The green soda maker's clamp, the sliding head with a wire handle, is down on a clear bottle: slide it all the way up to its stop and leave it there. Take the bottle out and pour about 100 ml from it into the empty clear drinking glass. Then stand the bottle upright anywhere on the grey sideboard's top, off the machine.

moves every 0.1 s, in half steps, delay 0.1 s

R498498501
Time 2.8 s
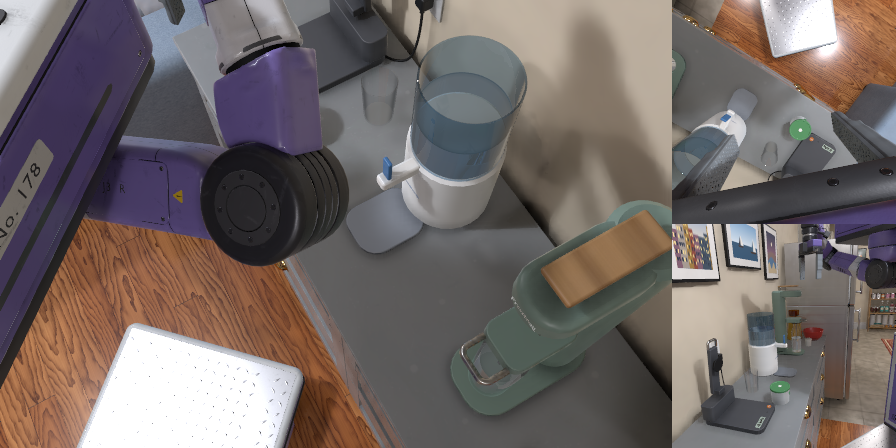C566 R461652391500600500404500528110e482625319

R505502494506504500500e491502476
R513508488516512504500e478512442
R525516480525522507500e464528406
R538522474536528508500e456560394
R545526468542534508500
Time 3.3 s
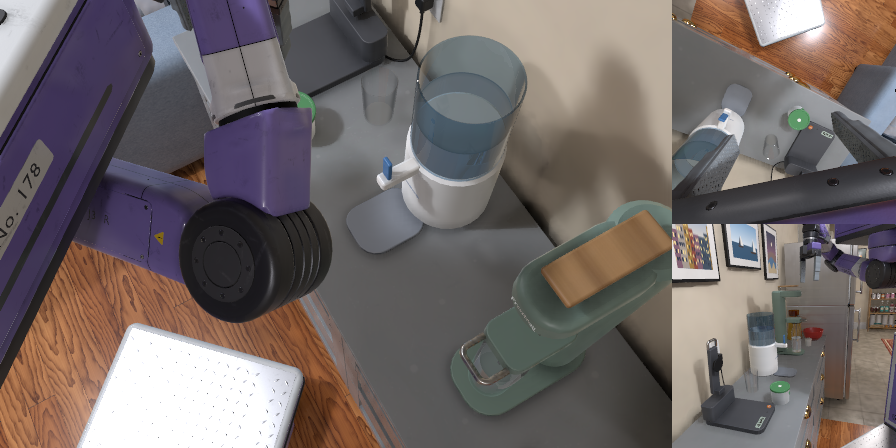C566 R467656387497598518409489541110e476632302

R548526467545536510500
R550526466545538510500
R552526466545538510500
R552526464545538510500e423630444
R552524464545538510500
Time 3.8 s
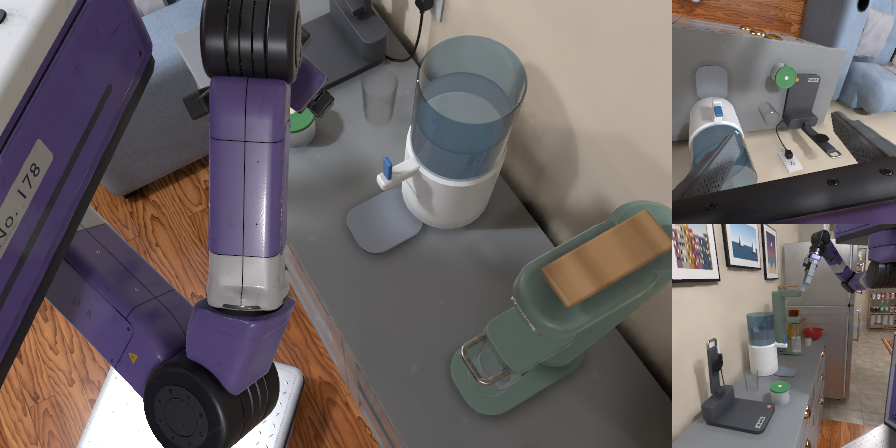C566 R481664378501582558430459559110e459667281

R552524464545538510500
R551526462543538512500
R550526458541540513500
R548526458540542515500e421606515
R548528457539542518500e426596524
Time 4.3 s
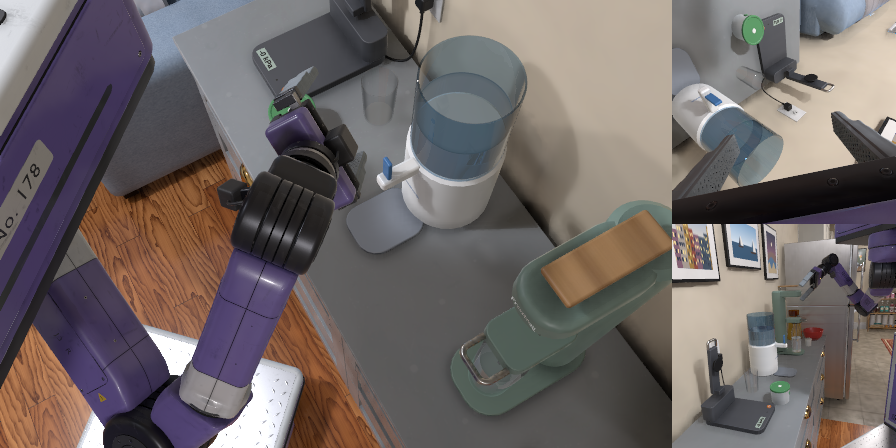C566 R496671367519554582460428556110e437700280

R544530453539540520500e431588533
R542532452538540522500
R540532453535540525500
R539534451535540527500
R536534447535540527500e458564563
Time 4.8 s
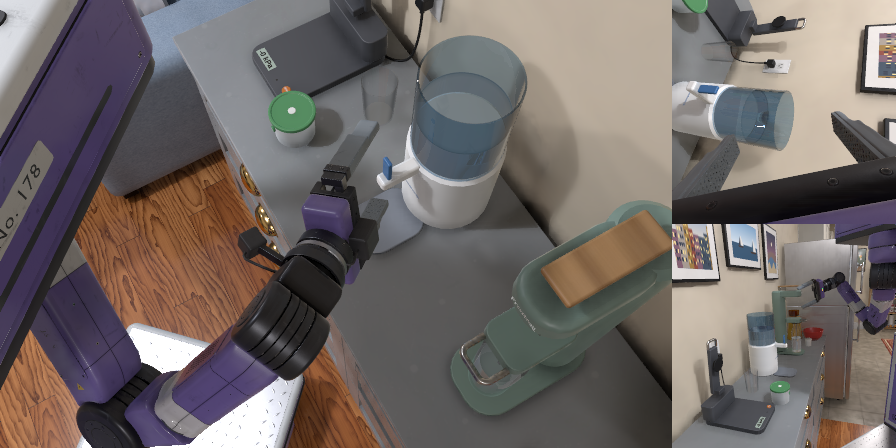C566 R508681354542530586498406534110e421721291

R532536447534538530500e474562575
R530538447533536532500e486554579
R528540446533536534500e487544569
R525540444534534536500e489534560
R523540443534532536500e490526549
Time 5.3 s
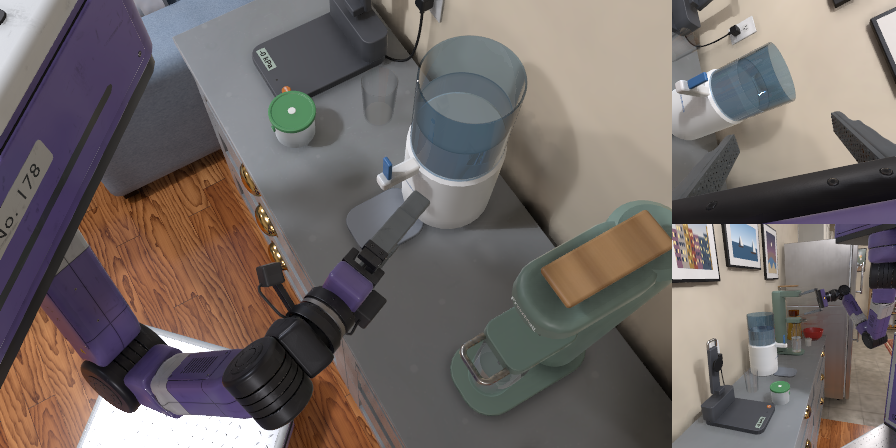C566 R516691340562521576534406498110e415735310

R521542444534532538500e488518535
R516544443534530538500
R514542443534530538500e495512525
R516544443534530538500e498508521
R516544443535530540500
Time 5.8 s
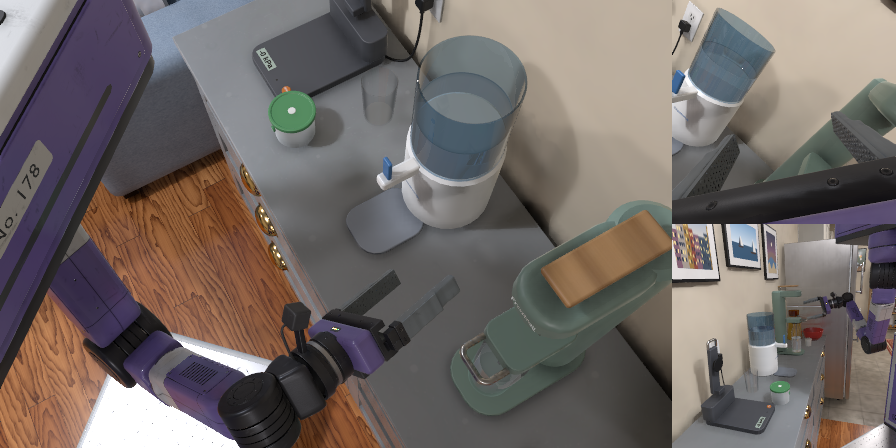C566 R522704324574523563558431457110e413738318

R514544442535530540500
R514544443534528538500
R514546443534528538500
R512546444534530538500
R511542447532528536500
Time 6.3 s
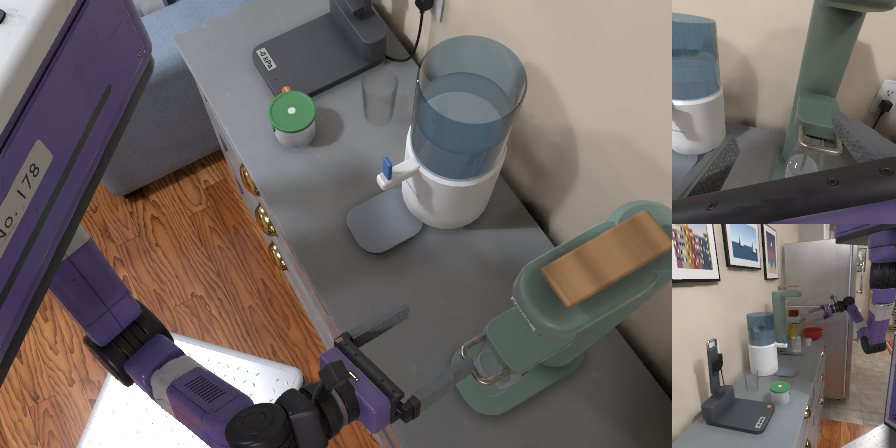C566 R526717309579533551560474424110e413738317

R509536453528524531500
R508528464520518525500
R505518475513512517500
R502508487507508508500
R499502496503504503500e494500495
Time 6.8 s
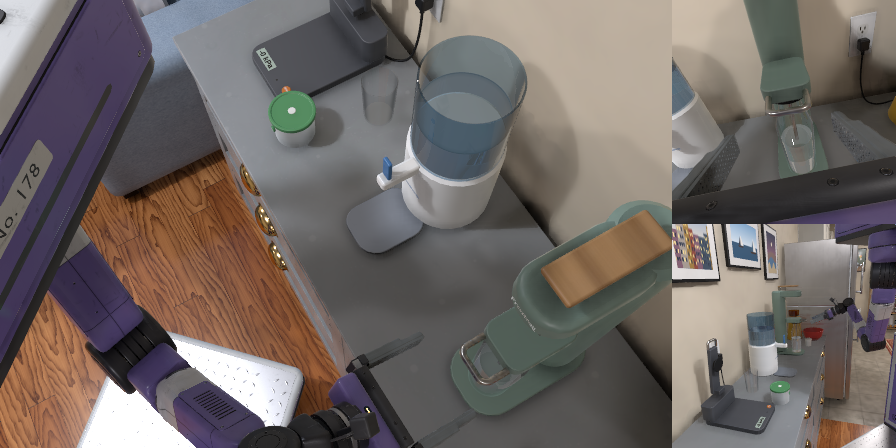C566 R528724300579540546550500414110e415737314

hold
hold
R500498500
hold
R505498503500500500493
R526500511
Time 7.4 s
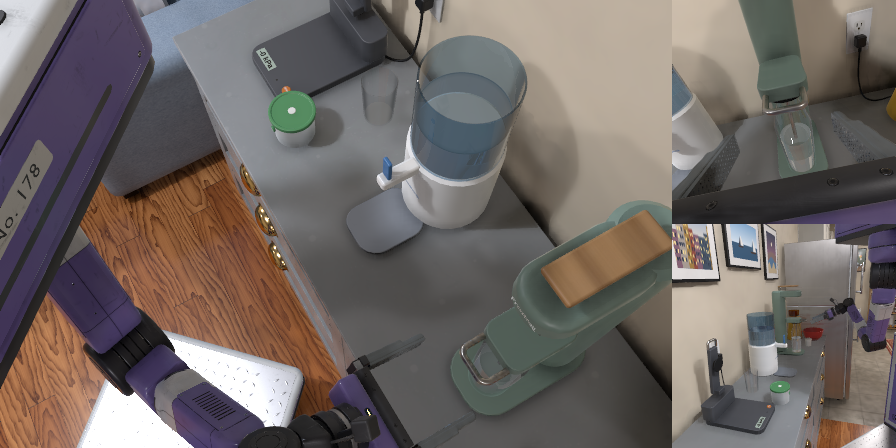C566 R528724300579541546550500413110e414736314

R547502519500502500485
R557502523
R552502522500502500493
R543502516
R531502514
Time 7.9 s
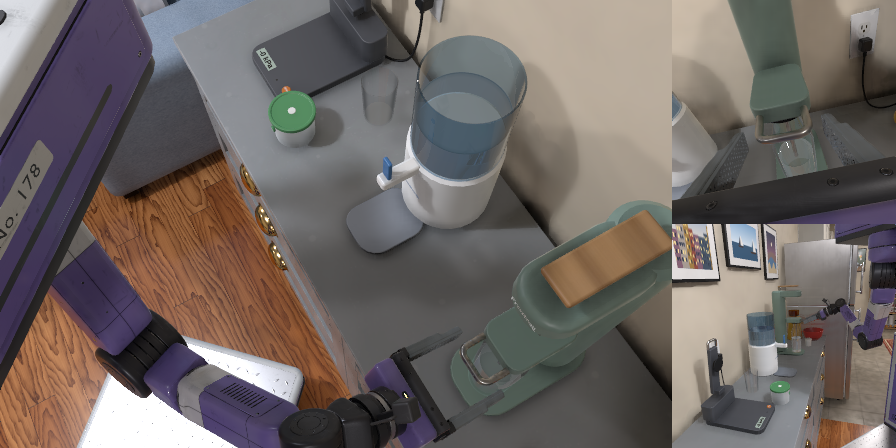C566 R542725305579541545549500413088e421734312

R515500508
hold
hold
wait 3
R498496501
hold
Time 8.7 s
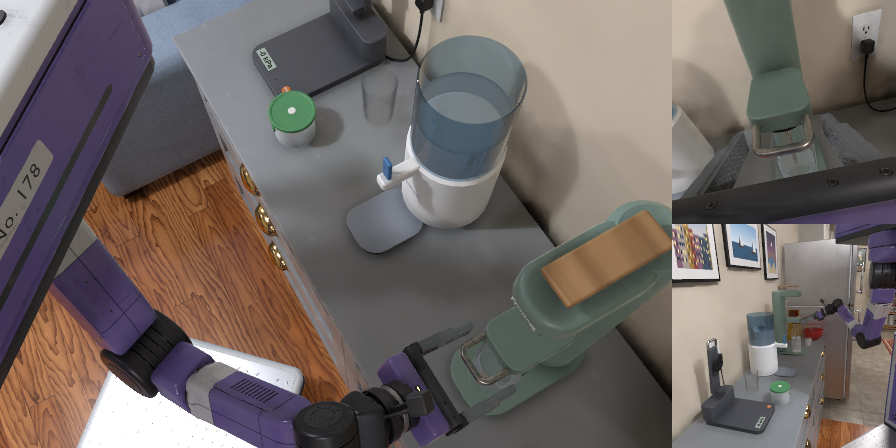C566 R544725306580541545549500413088e422734312

hold
R498498499500500500460
R498498499500500500460
R500496500500500500460
R500496500500500500460
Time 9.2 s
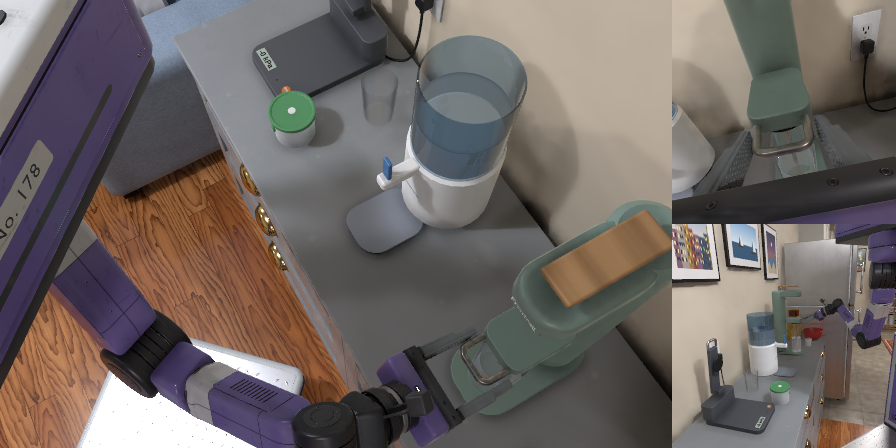C566 R544725306580541545549500413065e421734312

R500496500500500500490
R500482500500500500490
R500460500499500498490e505490482
R500432500e510482472
R500420500
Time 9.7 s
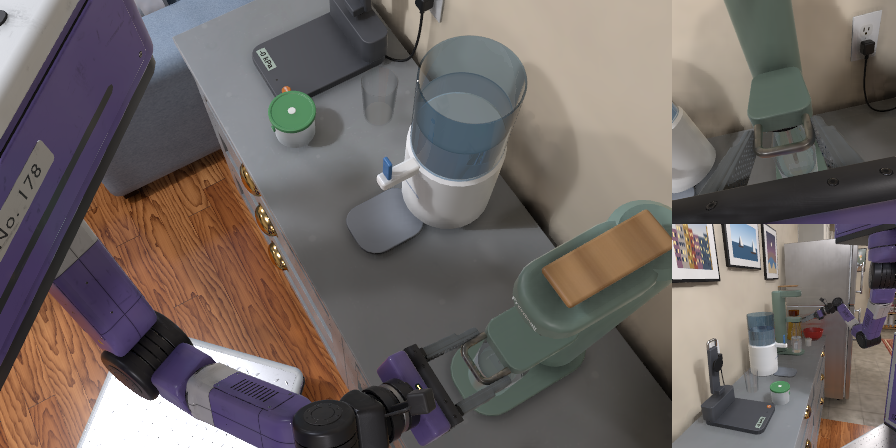C566 R544720306579541545549500413065e423732309

R500416500
R500416500
R500418500
R500420500e519470465
R500432500
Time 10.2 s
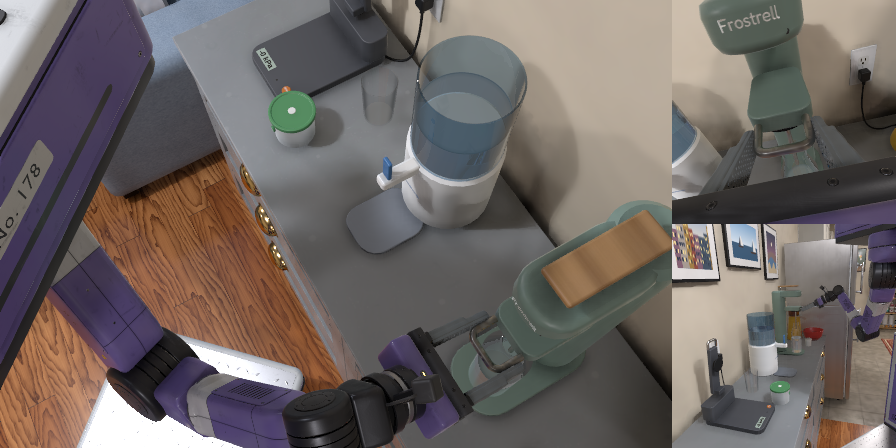C566 R544699306579542545549500413065e429724300

R500448500
R500460500
R500468500
R500478500499502498500
hold
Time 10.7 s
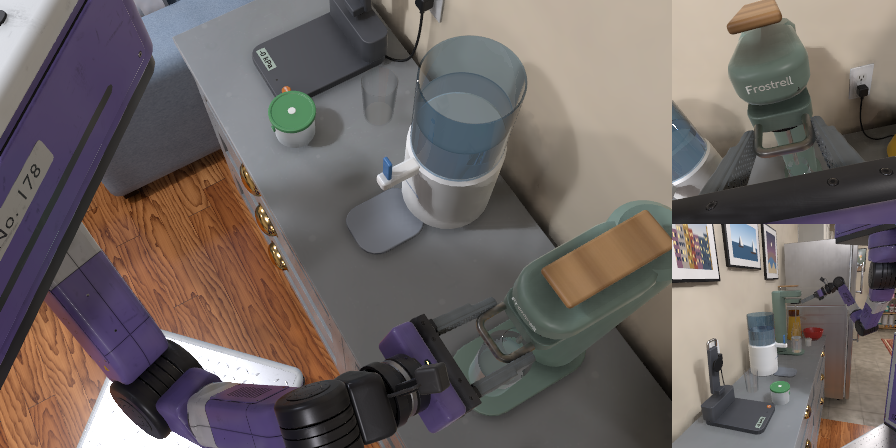C566 R544688306579541545549500413065e433720296

hold
R500494500499502498523
hold
hold
hold
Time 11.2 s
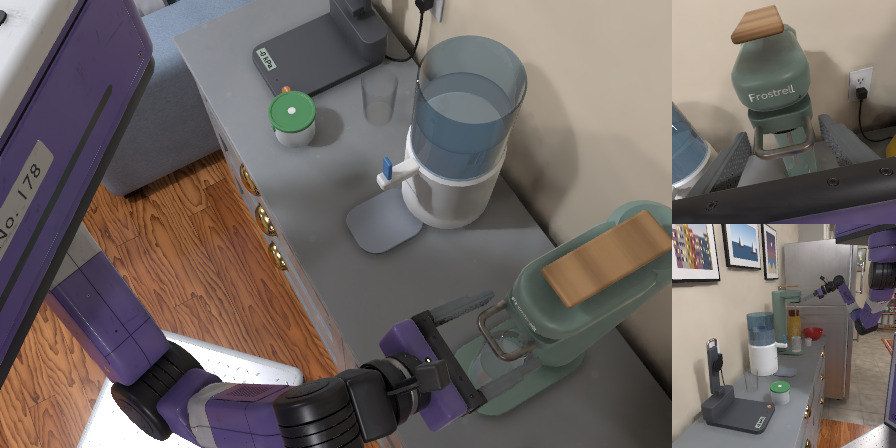C566 R544687306580541544548500413088e433720296

R493500498500500500511
R471498486
R451500475500500500511
R441514470e459520502
R446536472e456528513
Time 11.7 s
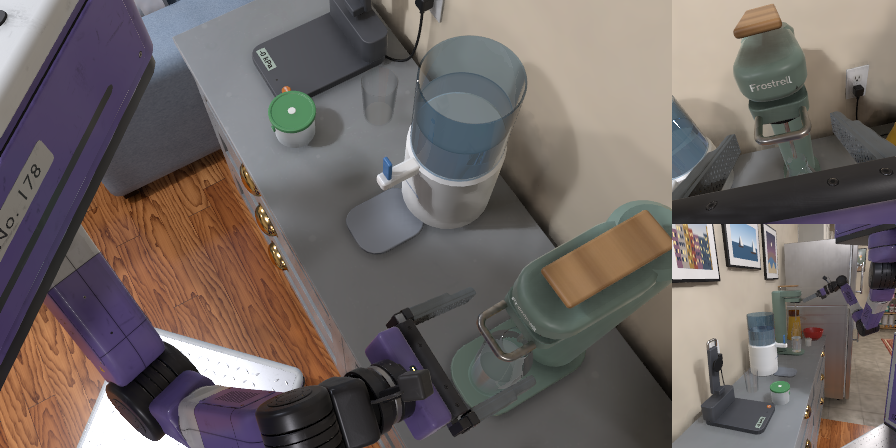C566 R538688303580541544548500412110e430721296

R471572488501502502500e461540537
R496602501e468546553
R509618508499502502500e470546561
R511622507e473540562
R509622508499504502500e474536560
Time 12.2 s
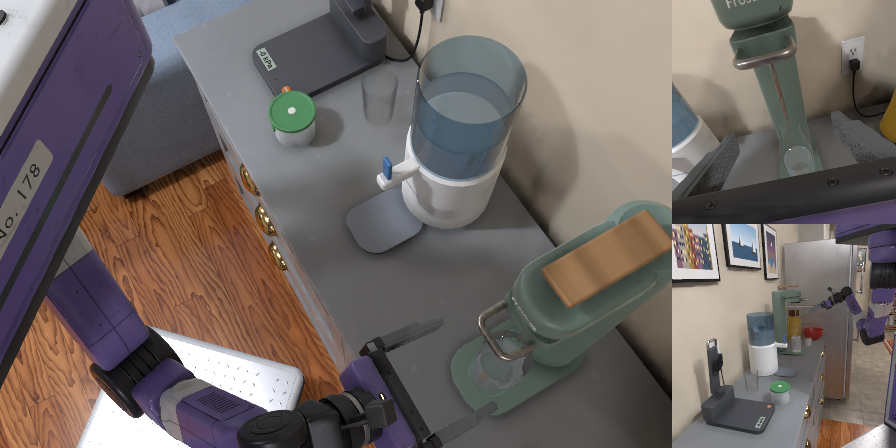C566 R533709301580542543547500412110e419732307

R509620510499504502500e477530555
R511620509499504502500e481524549
R511618507499504502500e484520544
R509612508499504502500e488516537
R506598507e492510528
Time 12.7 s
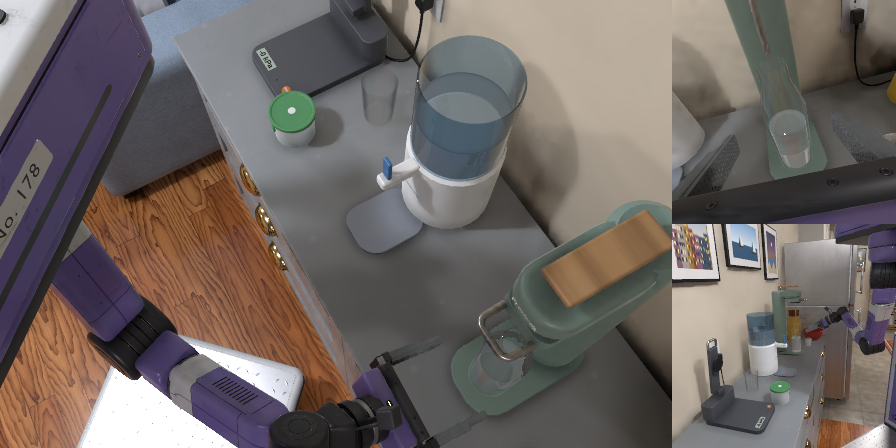C566 R536746303581543540544500410110e413740323

R506574505499502502500e495506518
R503548503e497504511
R501522502e497502505
hold
R500498500
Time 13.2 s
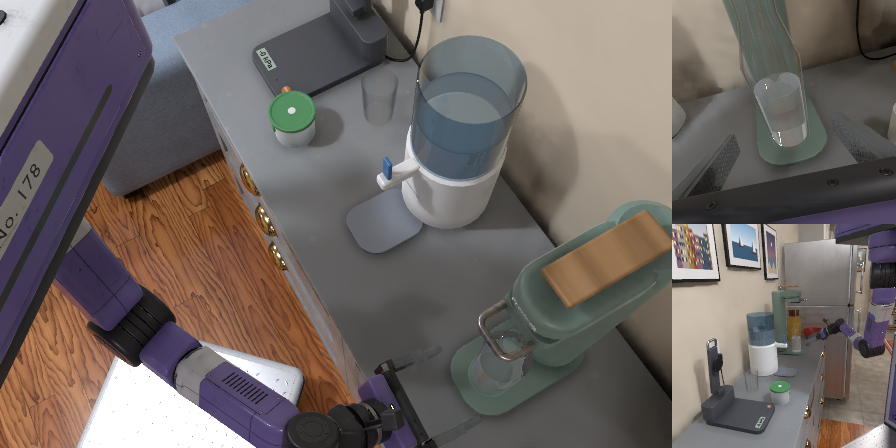C566 R537761304581545539543500410110e412741325

hold
R505498503
R522504510
R541514519
R553520524
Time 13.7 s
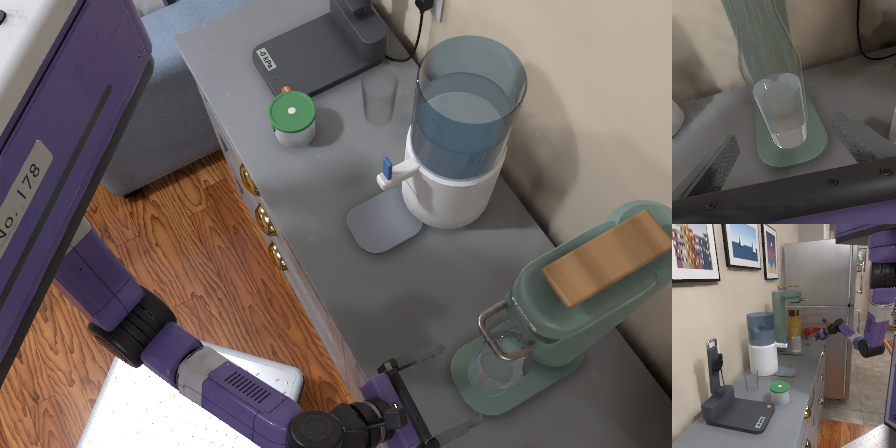C566 R541762306581545539543500410110e414740324

R558520526
R556518525
R548516521
R539512518
R534508515
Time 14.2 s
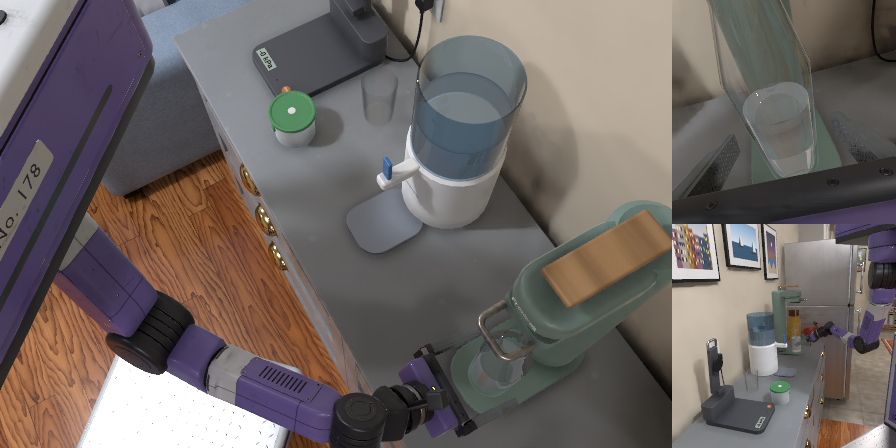C566 R555768313580545539544500410110e423737320

R529508514
R524506512
R512504507
hold
hold
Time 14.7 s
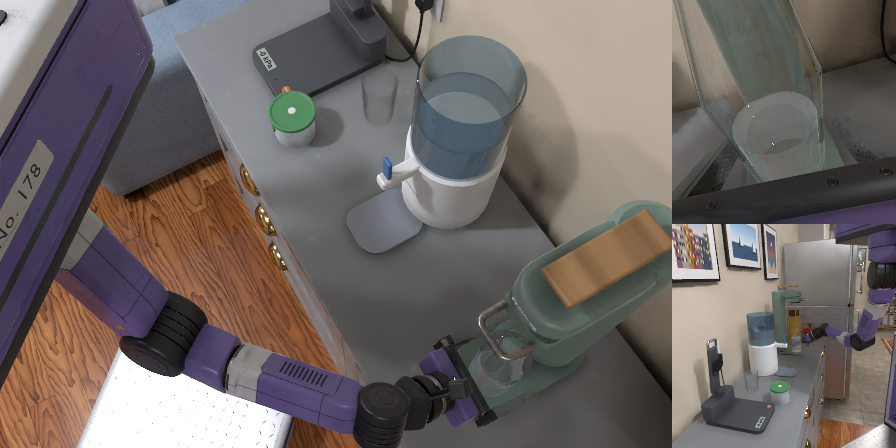C566 R561770315581545539543500410110e427735320

hold
R498498501500500500460
R498498501500500500460
R498496501500500500460
R500496500500500500460
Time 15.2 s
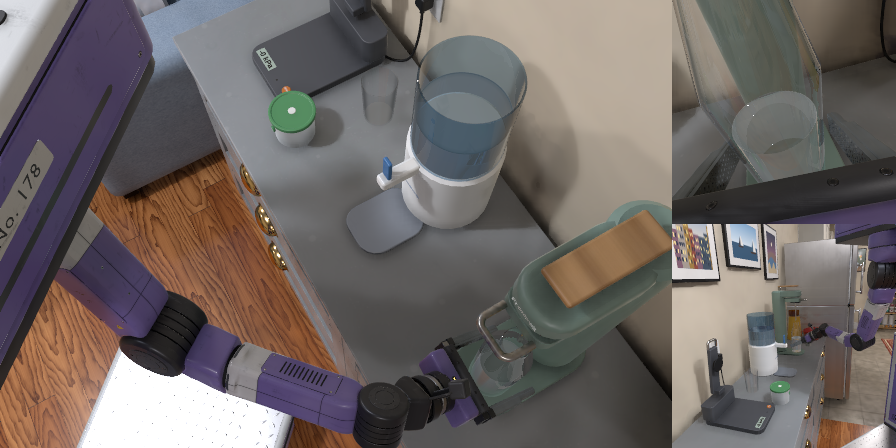C566 R561770316581545539543500410080e427735320

R500498500500500500460
R500498500500500500490
R500498500500500500490
R500498500500500500490
R500496500
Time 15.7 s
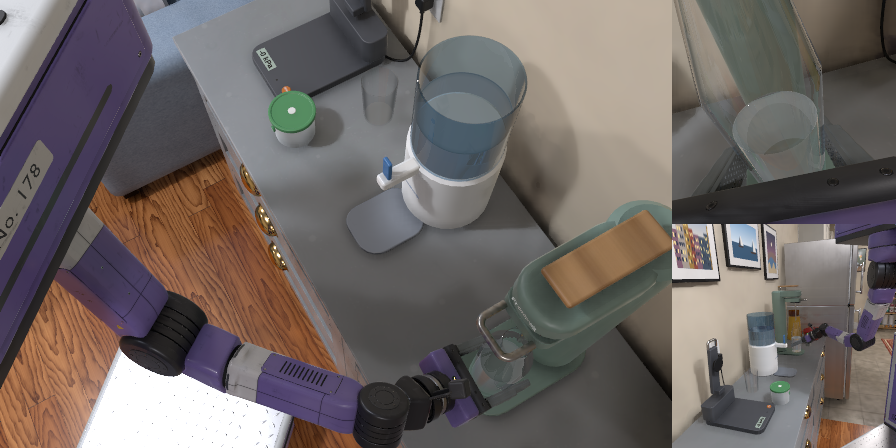C566 R561770316581545539543500410075e427735320

R500492500
R496488501e493500496
R483486507e481508506
R467488516e469518522
R452492527e457526538
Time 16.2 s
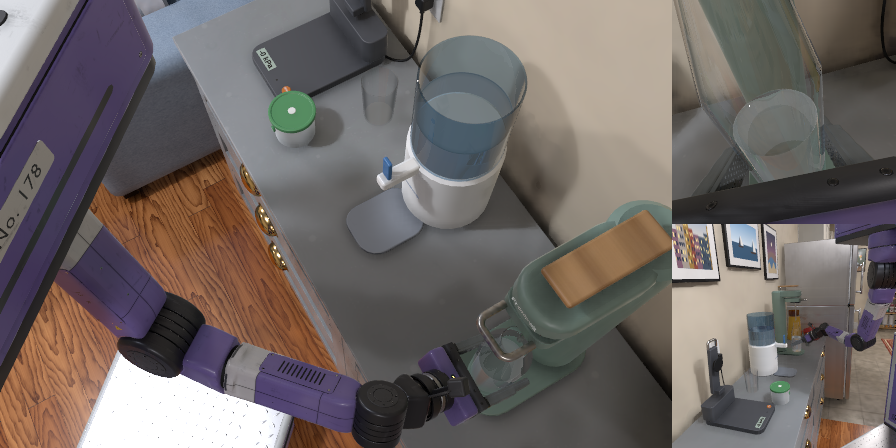C566 R559769317580545539543500410075e423737321

R441490532498502501500e448528551
R429488536492502502500e442528565
R420488539487504506500e440528579
R408484542478506511500
R397478546471508515500
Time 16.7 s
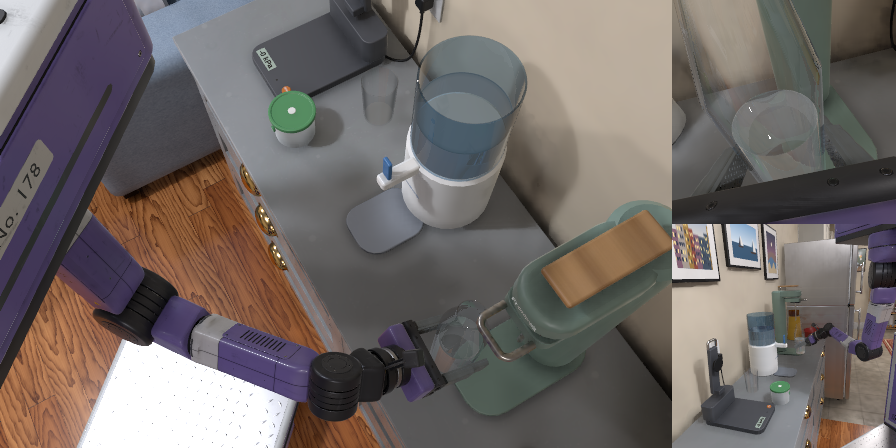C566 R540767325580551532540494409075e407745341

R390476545469510516500
R390478545469510516500
R392482551467508514500e430486621
R396488558464506513500e422474622
R402496565462502511500e410460612
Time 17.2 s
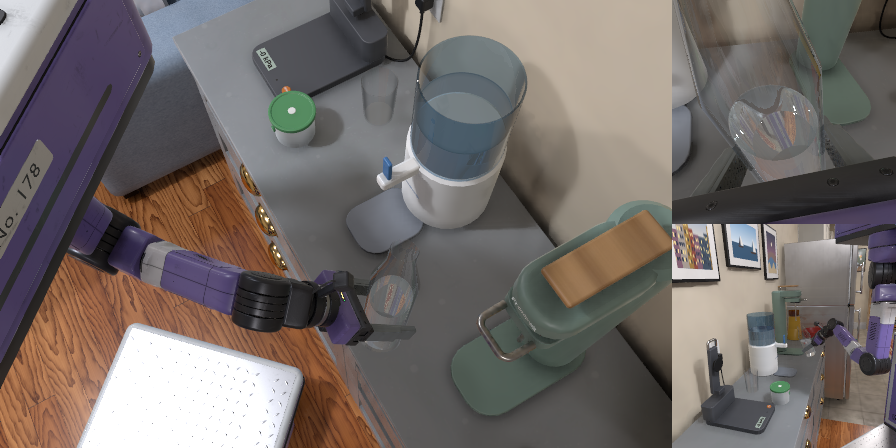C566 R514763336575566510535474410075e391745367

R409502571462496511500e401450601
R417506573463494509500
R429508569465494508500
R445506554473494506500
R465502538482496503500
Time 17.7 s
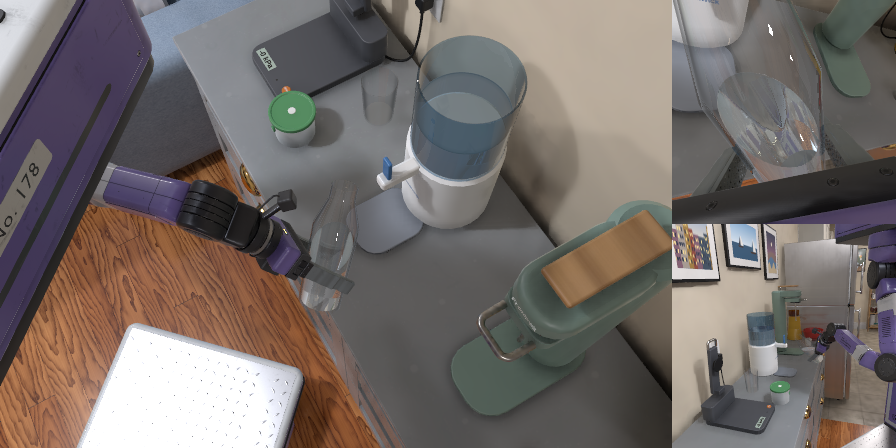C566 R488764356568571485540446426075e361728394

R483500520492496500500
R496498507498498501500
hold
R499496498
R499496504498500501500
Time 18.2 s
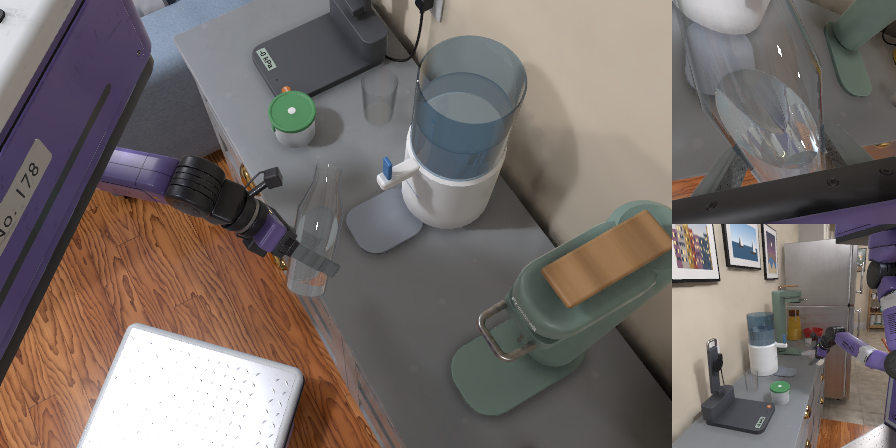C566 R485765359568571483542442430075e358726395

R506492527497500503500
R511490551496502507500
R515488571493502511500
R518486582491502511500e530470558
R519484586491502511500
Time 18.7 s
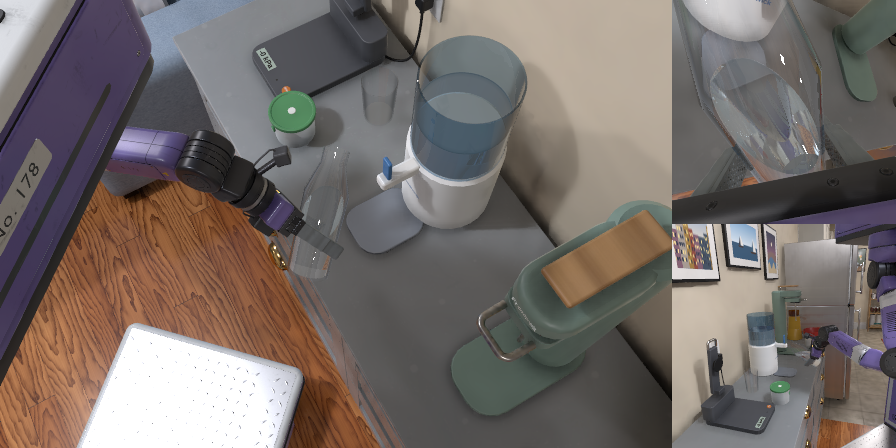C566 R488764371563574478545441432075e362722405

R519482586493500512500
R519482586493500512500
R519482586493502511500
R518484587493502511500
R516486581491500511500
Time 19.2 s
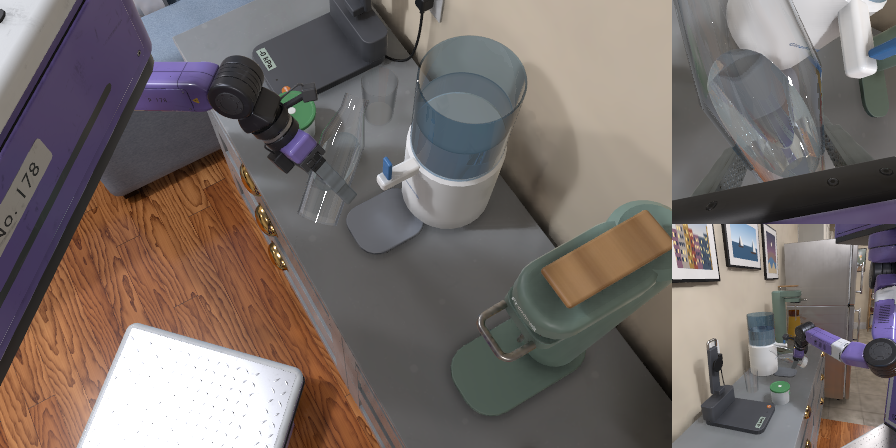C566 R493760395554579470550441436075e372711421

R515492564487500512500
R511498543483500513500
R506504519481500512500
R500508506482500510500
R498508501484500509500
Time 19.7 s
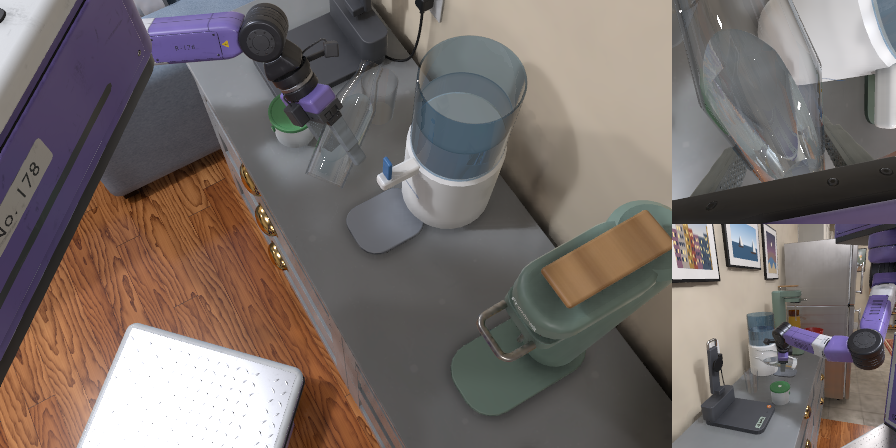C566 R495761407545579457557438446075e381707426

R498504499486500508500
R499500498486500508500
R499496498487500506500
R498490499491500505500
R499486498493500504500
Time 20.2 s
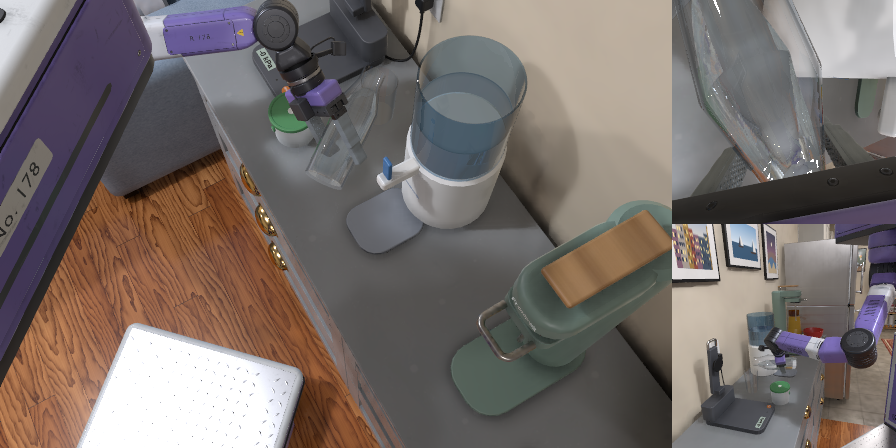C566 R495762407540575447561435454075e385707427

R499484496493500504500
R497484497493500504500
R498484499495500504500
R500486500495500504500
R499486498494500502500
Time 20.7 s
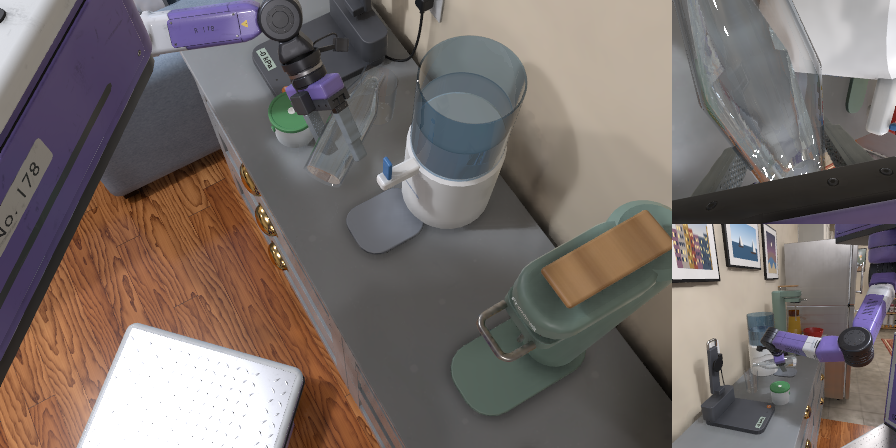C566 R495759407537573442563435459075e387705428

R499486498496500501500
R499488498496500501500
R499490498497500503500
R498490501497500503500
R498490501
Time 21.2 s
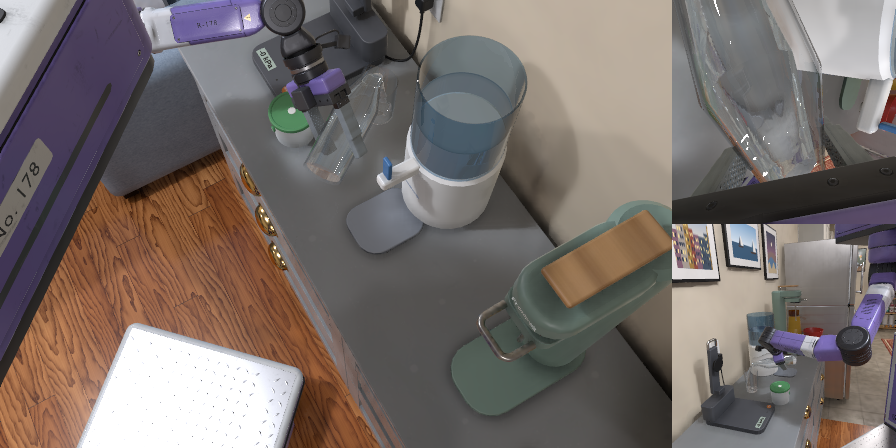C566 R495757406535571438565434462075e388705429

R499490498498500501500
R499490498498500501500
R500492500498500501500
R500494500
R499494498
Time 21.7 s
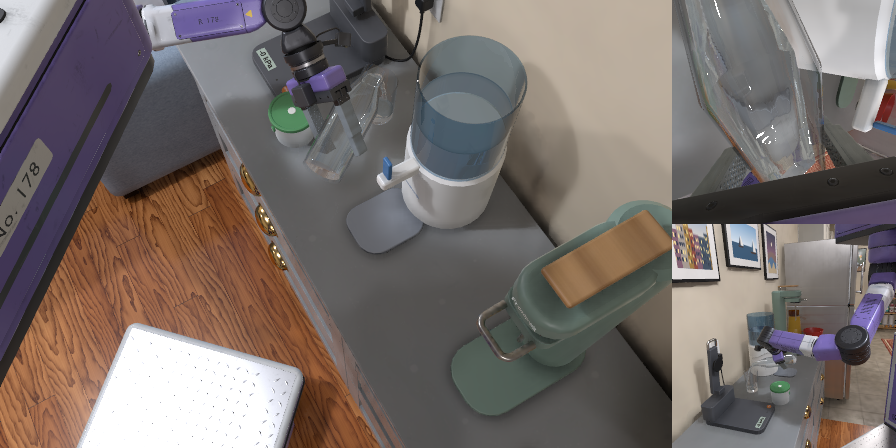C566 R495756406534569437566434463075e389704429

R499492498498500501500
hold
hold
R500494500
R500494500500500500500
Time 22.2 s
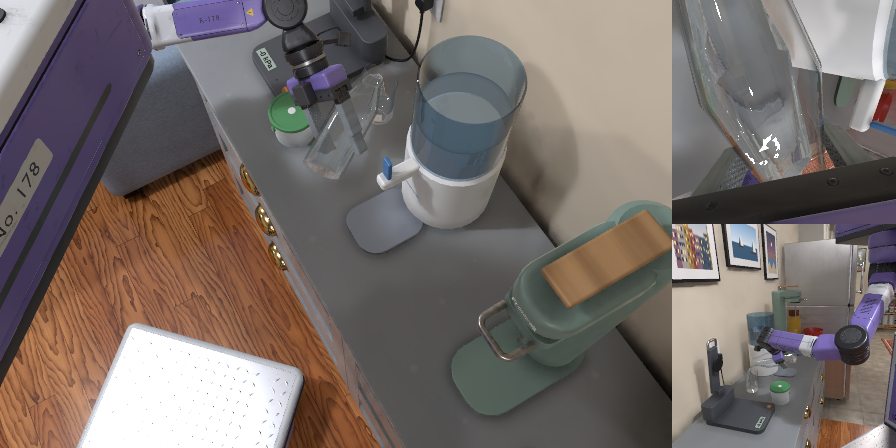C566 R495755406534569436566434464075e389704429

hold
hold
R498500499504500499500
R498508501507500496500
R501516502513500494500
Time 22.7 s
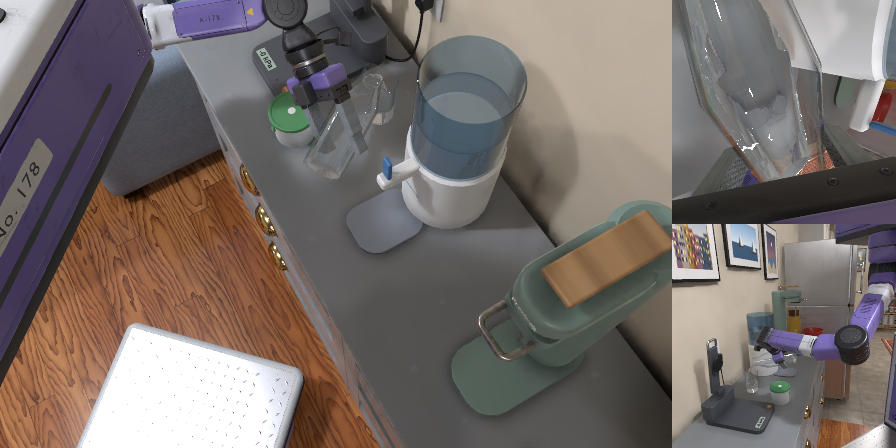C566 R495756406535569437566434463075e388705429

R502524501518500490500
R503528503522500489500
R502524506526500488500
R501502504527500486500
R500482500527500486500
